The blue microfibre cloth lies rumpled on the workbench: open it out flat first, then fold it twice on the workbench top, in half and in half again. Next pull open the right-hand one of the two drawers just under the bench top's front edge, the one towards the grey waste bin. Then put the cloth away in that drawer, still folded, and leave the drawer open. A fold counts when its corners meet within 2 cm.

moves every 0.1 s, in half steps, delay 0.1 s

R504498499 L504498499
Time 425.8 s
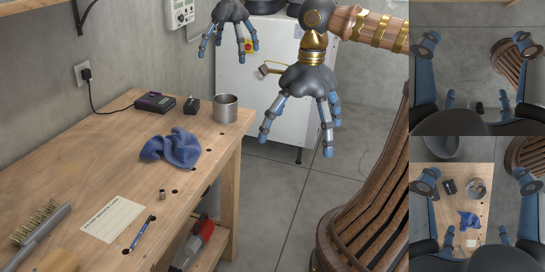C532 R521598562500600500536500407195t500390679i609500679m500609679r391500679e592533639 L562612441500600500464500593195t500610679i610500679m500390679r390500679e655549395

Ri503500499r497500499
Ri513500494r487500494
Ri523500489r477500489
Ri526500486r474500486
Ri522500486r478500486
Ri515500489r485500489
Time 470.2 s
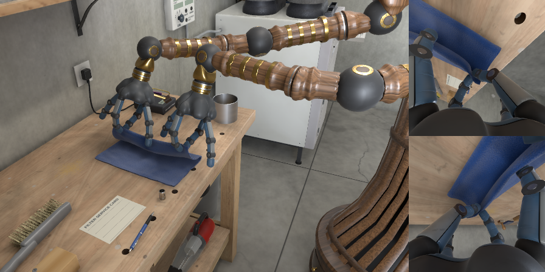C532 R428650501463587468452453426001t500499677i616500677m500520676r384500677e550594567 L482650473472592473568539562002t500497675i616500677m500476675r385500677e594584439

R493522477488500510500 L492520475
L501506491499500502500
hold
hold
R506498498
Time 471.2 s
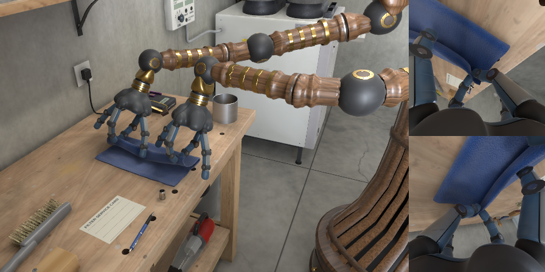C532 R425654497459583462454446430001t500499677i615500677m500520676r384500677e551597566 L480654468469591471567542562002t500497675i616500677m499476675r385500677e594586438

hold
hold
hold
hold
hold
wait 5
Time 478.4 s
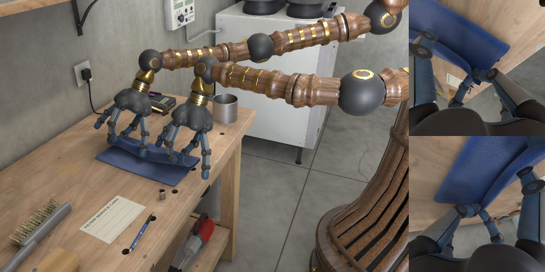C532 R426654497459583462454446430001t500499677i615500677m500520676r384500677e551597566 L480654468469591471566542562002t500497675i616500677m499476675r385500677e594586438

hold
hold
hold
hold
hold
R503496495501500502500 L503498497
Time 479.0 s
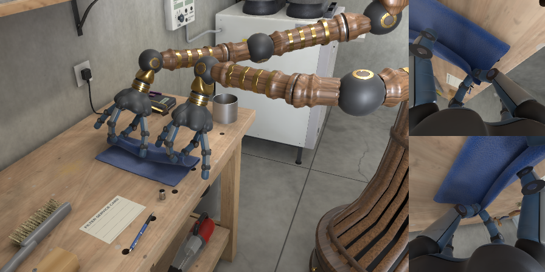C532 R426654497459583462454446430001t500499677i615500677m500520676r384500677e551597566 L480654468469591471566542562002t500497675i616500677m499476675r385500677e594586438

R501496489499500504500 L503498495
R500496485497500505500 L502498493
R498498488499500504500 L500498494
hold
R506496498499500502500
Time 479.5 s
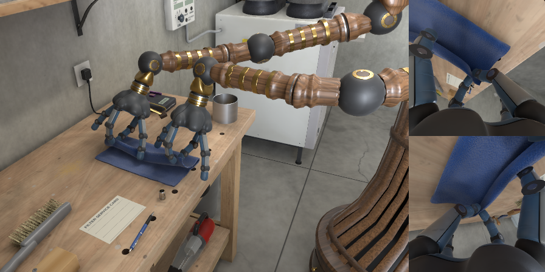C532 R424654494457582462456444430001t500499677i615500677m500520676r384500677e551597563 L479654467469591471567542562002t500497675i616500677m499476675r385500677e594586438

hold
hold
hold
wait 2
R507498502
hold
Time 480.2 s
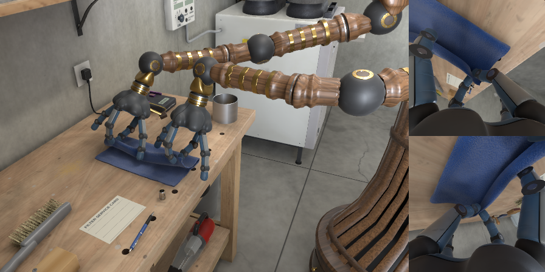C532 R424654494456581461456443430001t500499677i615500677m500520676r384500677e551598565 L479654467469591471566542562002t500497675i616500677m499476675r385500677e594586438

hold
hold
hold
hold
hold
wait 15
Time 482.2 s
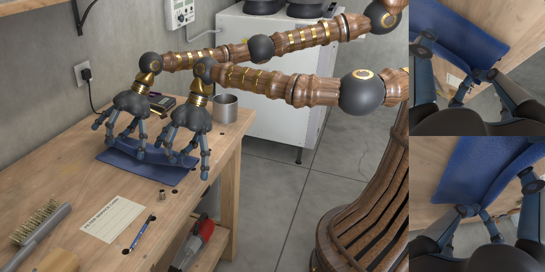C532 R424654494456581461456443430001t500499677i616500677m500520676r384500677e551598565 L479654467469591471566542562002t500497675i616500677m499476675r385500677e594586438

hold
hold
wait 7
Rt500523482i501500500m500466476r499500500 Lt500481485m501532480r499500500
Rt500510490i509500496m500476485r491500495 Lt500494492i509500496m501523487r491500495
Rt500487499i517500491m500496497r483500491 Lt500515501i517500491m501506498r480500489
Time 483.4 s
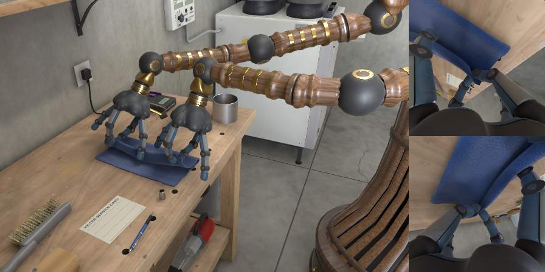C532 R424654494456581461456443430001t500499676i618500676m500520676r382500676e551598565 L479654467469591471566542562002t500499675i617500676m500477675r382500676e594586438

Rt500476502i522500487m500509502r472500482 Lt500526504i522500487m500494503r478500487
Rt500479502m500513504 Lt500528504i518500488m500490505r481500487
Rt500480503i514500489m500513505r488500491 Lt500522503i514500489m500489505r488500490
Rt500491501i509500492m500506502r496500496 Lt500509501i509500492m500495502r492500493
Rt500496501 Lt500501500m500499500
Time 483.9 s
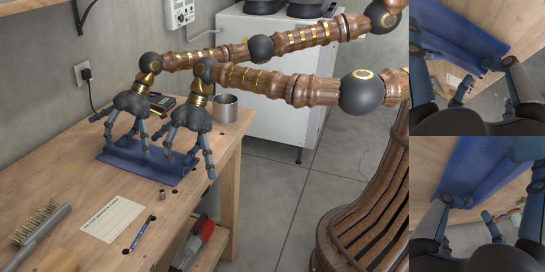C532 R424654494456581461456443430040t500470679i643500660m500530679r356500659e551598565 L479654467469591471566542562042t500531679i643500660m500470679r356500659e594586438

Rr498500498 Lt500498500
Rt500501500i501500499
Rm500499500
R506496498
R503496497 L503496495
R500496487497500505500 L498496486
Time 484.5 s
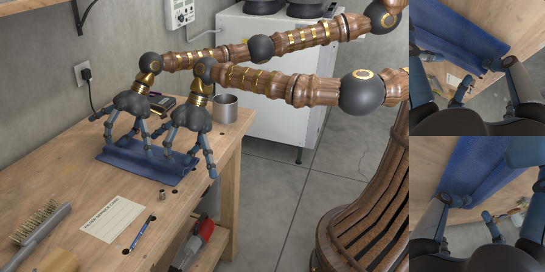C532 R424654494456581461456443430040t500470679i646500657m500530679r354500657e551597564 L479654467469591471566542562040t500530679i646500657m500470679r354500657e594586438

R497496478497500509500 L493498477
R493498471494500514500 L488498468
R489498464493500519500 L486498460
R488498460493500519500 L483496459
R487492458491500519500 L483492459
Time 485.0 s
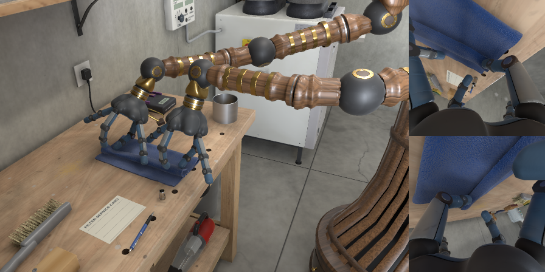C532 R420654486447574457464435433039t500470679i646500657m500529679r354500657e552601561 L475654459469591471567542562040t500530679i646500657m500470679r354500657e594585439

R488484460494502521500 L483482459
R489472466498502520500 L487472464
R497456478504502511500 L496458480
R505442496509504501500e492456480 L503444497
R515428516516504491500 L514432517e496466507
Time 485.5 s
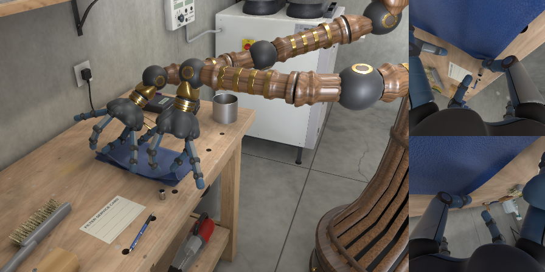C532 R415647478438566458472430434039t500470679i646500657m500529679r354500657e552598558 L471647451469591471567542562040t500530679i646500657m500470679r354500657e593580439

R519428528518504484500 L519434528e499464504
R516456518511502488500 L516458518e497484511
R512486505 Le497502518
hold
hold
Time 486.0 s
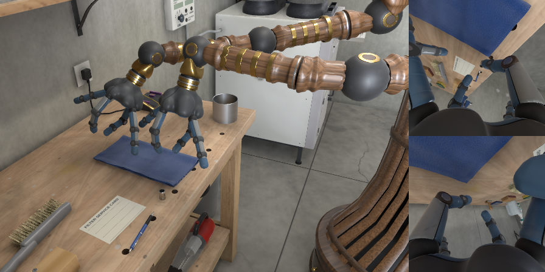C532 R418636482442574465465439428039t500470679i646500657m500529679r354500657e550589558 L473636455469591471566542562040t500529679i646500657m500470679r354500657e594576438

hold
hold
R507494502 L506494500
hold
hold
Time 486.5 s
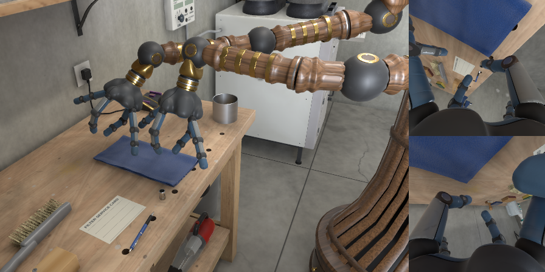C532 R418636482442574466465440428039t500470679i646500657m500529679r354500657e550589558 L473636455469591471566542562040t500529679i646500657m500470679r354500657e594576438

hold
R508496500500502500500t500497500m500503500 L523496493499502504500t500497500m500503500
R510496499499504498500 L543492489499506509500t500496500m500505500
R513496496499504498500t500498500 L550494485499506511500t500500501m500501500e527512417
R513494496499504498500 L550496485499506511500t500493497i497500503m500511495r503500503e526508427
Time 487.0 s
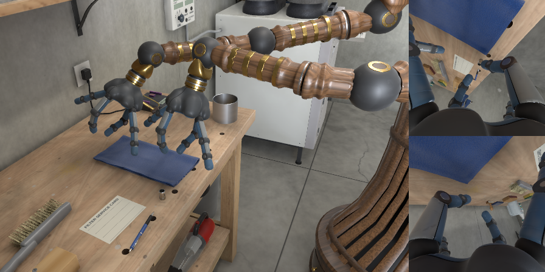C532 R418636482442574466463440430044t500468679i646500657m500532679r354500657e550590558 L480635453463588471566547559034t500527679i646500657m500473679r354500657e598577423

R515496500499506498500 L556494485499508511500t500499499i500500501m500503499r501500500
R522496497498512494500 L568492483498510513500t500491496i496500504m500512495r504500503
R529500493498516492500 L577494479498510515500t500488493i492500506m500518490r506500505
R534498489497520490500 L587492476499512517500t500504502i495500504m500496502r502500501e563516405
R541498490498526486500 L594492473498514520500t500507504i505500496r495500496e575514402
